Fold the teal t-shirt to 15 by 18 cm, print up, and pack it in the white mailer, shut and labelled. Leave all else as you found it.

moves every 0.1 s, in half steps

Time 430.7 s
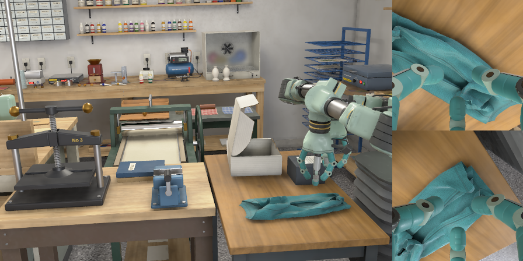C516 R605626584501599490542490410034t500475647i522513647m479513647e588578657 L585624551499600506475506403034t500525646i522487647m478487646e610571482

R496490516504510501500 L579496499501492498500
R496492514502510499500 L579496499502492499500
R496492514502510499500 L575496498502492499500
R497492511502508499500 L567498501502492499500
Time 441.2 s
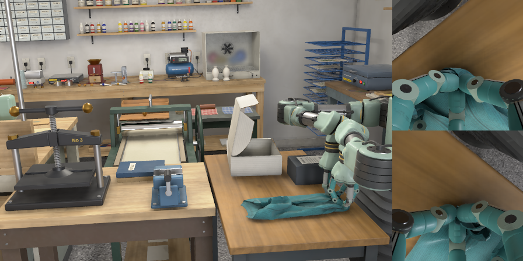C516 R608653584501600492519492402001t500490644i508503643m493504643e586598655 L610652562499600509497509400001t500509644i507498643m493495643e602592487

R489466499 L487470500
R485456498 L485460498
R482450497498502501500 L484456496498498501500
R480450498 L480454498
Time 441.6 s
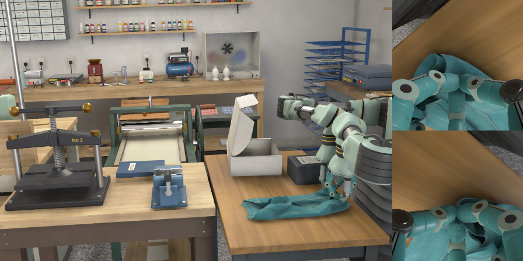C516 R605646584501600492518492402001t500490644i508503643m493504643e586593655 L607645561499600508498508400001t500509644i507498643m493495643e603588487

R480452498 L479456498
R476456497 L477458499
R472458496499500498500 L474460495
R467460495 L467460495
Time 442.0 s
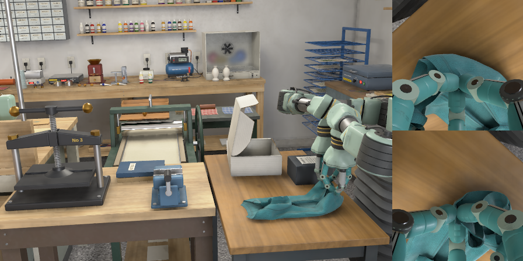C516 R601638583501600491518491402001t500490644i508503643m493504643e587588656 L603639561499600508498508400001t500509644i507498643m493495643e604583486

R463460496 L463460495499500498500
R461462495 L459462496
R458464494501500498500 L459462496
R457468494 L457466494501500498500
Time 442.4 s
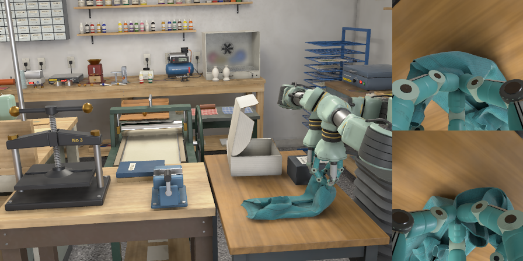C516 R593632582502600492518491402001t500490644i508503643m493504643e587583656 L595632560500600508498508400001t500509644i507498643m493495643e605579486

R457470494 L457470494
R455474495 L454476493
R454478493500500500500 L455478495
R450480494 L450480494499500498500
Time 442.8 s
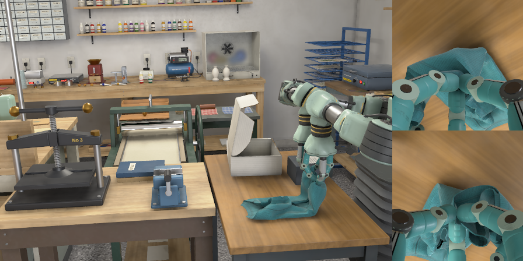C516 R585628581503600492518491402001t500490644i508503643m493504643e588579655 L587628558502600509498509400001t500509644i507498643m493495643e606576486

R448482495499500498500 L448482495
R450484494 L450484494
R455486495 L455486495
R465488496500500500500 L465488496500500500500
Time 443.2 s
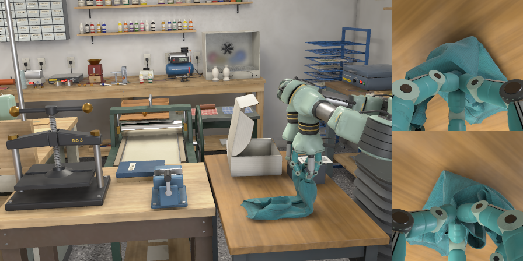C516 R576626579505600492518491402001t500490644i508503643m493504643e588577653 L578626557503600509498509400001t500509644i507498643m493495643e605574488

R476490497 L476490497
R487494500 L487494498
R496496499 L496496499
hold
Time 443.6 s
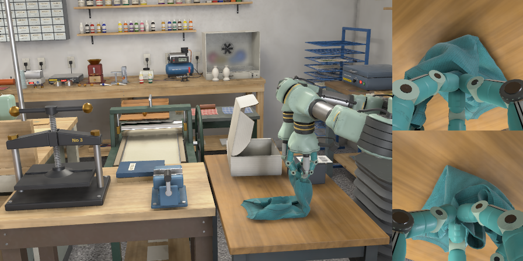C516 R574625579505600492518491402001t500490644i508503643m493504643e588576652 L576625557503600509498509400001t500509644i507498643m493495643e605573489

hold
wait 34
R498498501 L498498499
R492498502502500499500 L493498498
R482500501 L484500494498500499500
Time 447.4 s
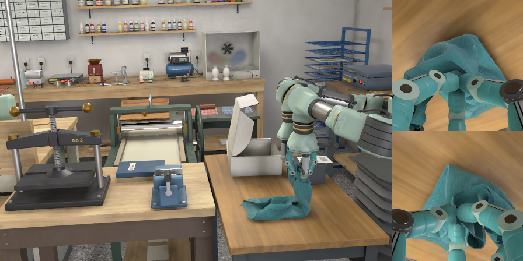C516 R573625579505600492518492402001t500491643i508503643m493503643e588576651 L575625556503600509498509400001t500509644i507498643m493495643e605573489

R475500501502498499500 L476500490
R467500502502498499500 L467500489496502499500
R463500503504498499500 L463500488
R461502503 L463502488
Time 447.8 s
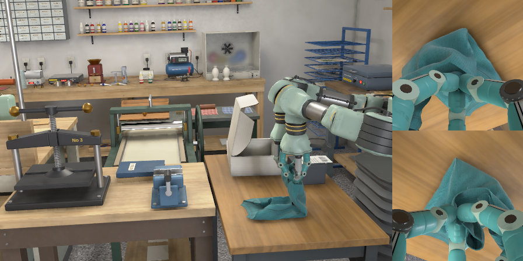C516 R567626579506600494518493402001t500491643i508503643m493503643e588575649 L569626554504600507497507400001t500509644i507498643m493495643e604573491

R463502503 L463504488498500499500
R465506502 L465506488
R465508500 L465508490
R465514500 L465512490
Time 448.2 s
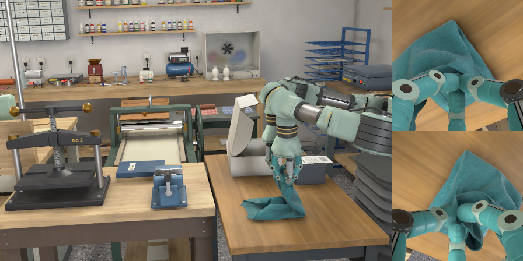C516 R560627579506600494519493402001t500491643i508503643m493503643e587575646 L562627552505600506497506400001t500509644i507498643m493495643e603573493

R463518501 L464516492
R465520500 L464520492
R465522500 L464522492
R468522499 L467522493
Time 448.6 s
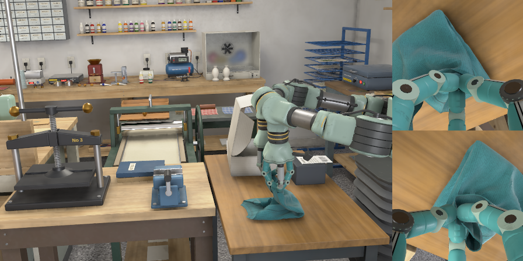C516 R553631579506600494519493402001t500491643i508503643m493503643e586577643 L556631550505600506498506400001t500509644i507498643m493495643e602575495

R471524500 L472522496
R475524499 L476524497
R477524499 L478526496
R479526498 L478526496501500502500
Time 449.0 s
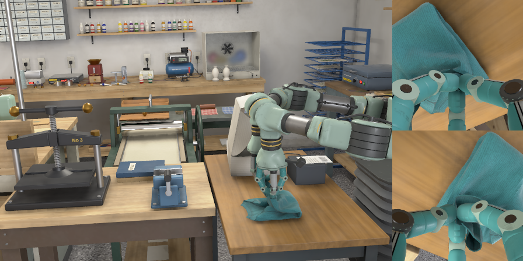C516 R548636579506600494519493402001t500491643i508503643m493503643e586580640 L551636549505600506498506400001t500509644i507498643m493495643e600578497

R479528500 L479528498
R481530499501500502500 L481530499
R481528499 L483530499
R485526498 L485526498
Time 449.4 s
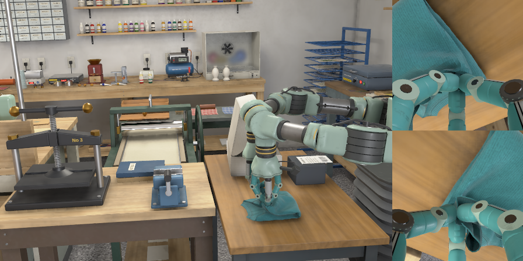C516 R545641578505600495519494402001t500491643i508503643m493503643e585583638 L547641549504600506497506400001t500509644i507498643m493495643e599581499

R487522500 L487522500
R492516500 L492516500499500502500
R496510501499500502500 L496510501
L498504501
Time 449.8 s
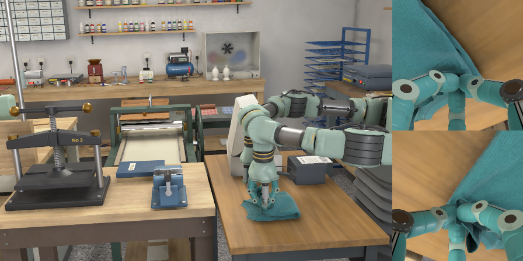C516 R543644578505600494519494402001t500491643i508503643m493503643e585586636 L545644549504600506497506400001t500509644i507498643m493495643e598584500

hold
R502498501
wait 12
R502500501 L504500499
R502504499 L502504499502500499500
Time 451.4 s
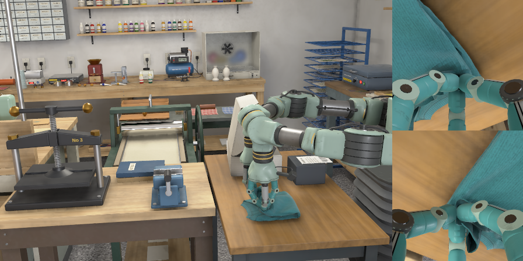C516 R543645578504600494519494402001t500491643i508503643m493503643e585586637 L545645549503600506497506400001t500509644i507498643m493495643e598584501

R502508499 L502508499
R500512500 L500510500
R501512502 L502510499
R501508502t500518489m523487482 L502508499i477511482
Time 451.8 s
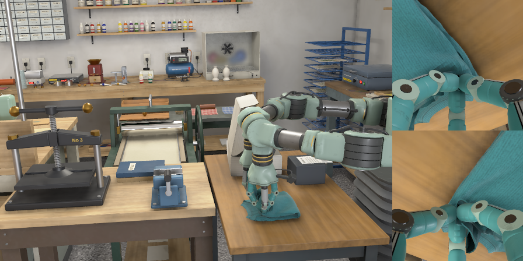C516 R542647578504600494519494402001t500491643i508503643m493503643e585587636 L545647548504600506497507400001t500509644i507498643m493495643e598585500

Rt500511493i484492488m516492489 Lt500488492i484507488m515510489
R500498500t500497500i499501498m500501499 Lt500503499i500498499m500501499
Rt500488503i510508503m489507503 L502498501t500513502i511491503m489494503
Rt500486503i512509503m487509504 Lt500514503i513489504m487493504
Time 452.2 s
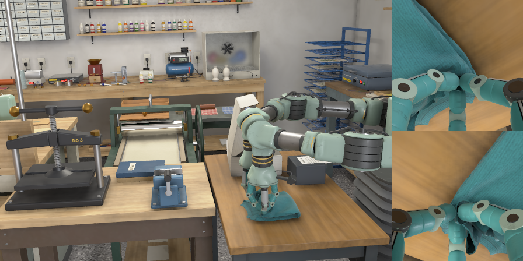C516 R542647578504600494519494402008t500487644i510505643m490505643e584588636 L545647548504600506497507400008t500513644i510496643m490494643e598586500

Ri511508504m488508504 Lt500511503i513491504m488493504
Rt500496501i505503502m495503502 Lt500504501i506496502m495497502
L502496501i502499500
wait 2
R502496501 L502496501
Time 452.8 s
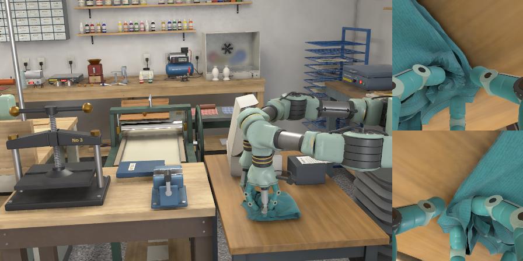C516 R542647578504600494519494402031t500476647i520512647m480512647e584588636 L544647548504600506497507400031t500523647i520488646m480488647e598586500

L502494501
R502494501 Li500500501
R502494501 L500492500
R501492502499502498500t500497500i503502500m497502500 L500492500t500504500i504498500m496498500
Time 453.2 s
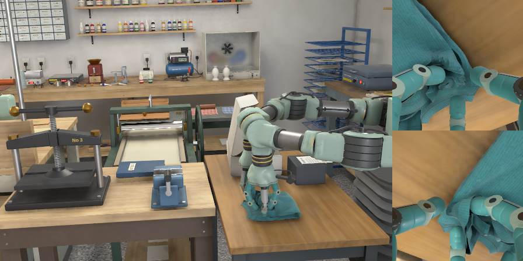C516 R542647578504600494519494402031t500476647i520512647m480512647e584587636 L544647548504600506497507400031t500524647i520488647m480488647e598585501

R500490500t500496500i504502500m496502500 L500490500501496502500
R498486501500506500500t500496500 L500488500501494502500
R498482499501510502500 L498482501501490502500
R496478499502514501500 L496478501500486500500t500501500
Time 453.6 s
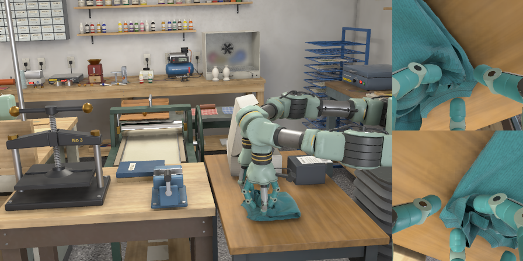C516 R541645578504600494515494401039t500472647i524514647m476514647e585586635 L544645548503600507501507400039t500527647i524486646m476486647e598585500

R494476500502518501500 L494474502498482501500
R492474500501520502500 L494474500499480502500
R492472500501522502500 L494472500499478502500
R491470498501522502500 L496472499499478502500
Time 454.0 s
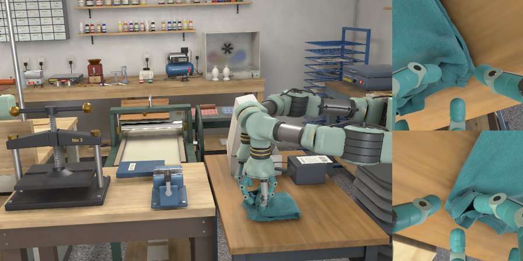C516 R539641578503600494503494400040t500472647i524514647m476514647e585584634 L542641548501600506513506401040t500528647i524486646m476486647e598582501

R493472498501520502500 L496472499499478502500
R494476500501518502500 L496476499499482502500
R496482499501514502500 L496482501498486501500
R498486501501510502500 L498486501498490501500
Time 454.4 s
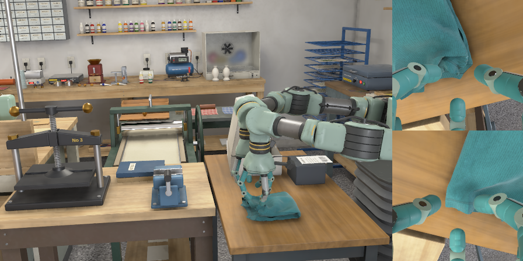C516 R537637577501600495492495400040t500472647i524514647m476514647e585582632 L541637548500600506524506403040t500528647i524486646m476486647e598580502

R500492500501506502500
hold
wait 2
R504500501t500498500i502501500m498501500 L502500501t500502500i502499500m498499500
R502504501 L502504501502500499500
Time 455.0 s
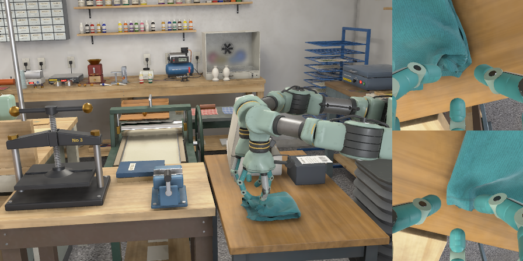C516 R537637577501600495491495401040t500471647i524514647m476514647e585581631 L541637548499600505525505403041t500529647i524486646m475486647e598580503

R503512503499500498500 L502512501
R501516504497500497500 L502516499503500497500
R502522501 L502522499
R501526502497500497500 L501526498503500497500
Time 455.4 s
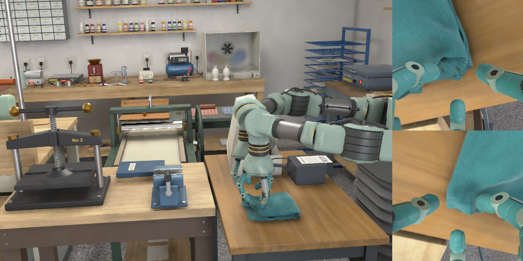C516 R537639577502600494491494401044t500470647i526515647m474515647e585583632 L540639548501600507525506403044t500530647i526485646m474485647e598582503

R501530502497500497500 L502530499503500497500
R501532502497500497500 L501532498505500496500
R501532502497500497500 L502532499505500496500
R501530502497500497500 L501530498503500497500
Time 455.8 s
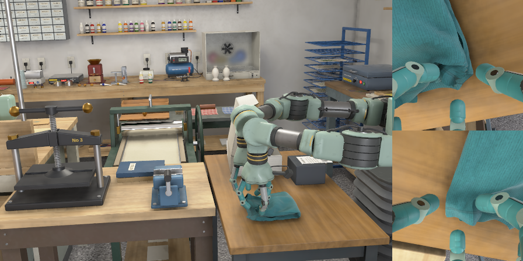C516 R536645577504600492491493401044t500470647i526515647m474515647e585587631 L540645548503600509525508404044t500530647i526485646m474485647e597586502

R501526502497500497500 L502526499503500497500
R502522501497500497500 L502522499
R502518501 L502516499503500497500
R502510501 L502510499
